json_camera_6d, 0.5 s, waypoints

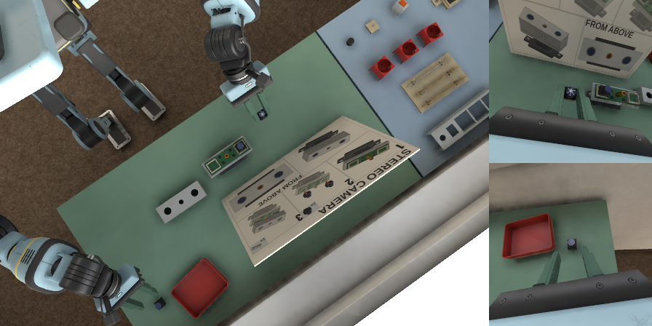R -255 351 909, 47 52 71, -71 71 -5, 40. L 43 -125 890, 40 62 68, -82 57 -4, 23. Base. Camera 992, 0 -7 -100
{"right": {"position": [-0.255, 0.351, 0.909], "rotation": [0.530, 0.482, -0.698, -0.706, 0.706, -0.049], "gripper": 0.040}, "left": {"position": [0.043, -0.125, 0.890], "rotation": [0.408, 0.543, -0.734, -0.822, 0.568, -0.037], "gripper": 0.023}, "base": [0.000, 0.000, 0.000]}

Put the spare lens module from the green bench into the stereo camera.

{"right": {"position": [-0.231, 0.381, 0.944], "rotation": [0.450, 0.541, -0.710, -0.794, 0.606, -0.042], "gripper": 0.040}, "left": {"position": [0.043, -0.125, 0.890], "rotation": [0.408, 0.542, -0.734, -0.822, 0.568, -0.038], "gripper": 0.000}, "base": [0.000, 0.000, 0.000]}
